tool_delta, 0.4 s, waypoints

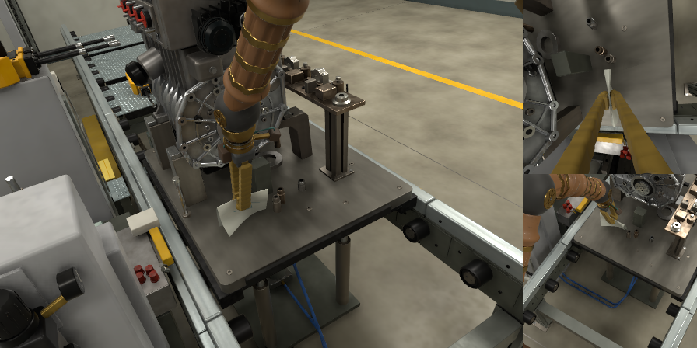R -128 635 787, -13 96 26, 42 29 -86, 1. Camera 1327, -7 58 81, 99 12 0

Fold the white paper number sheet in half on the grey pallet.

R501499500500500500499
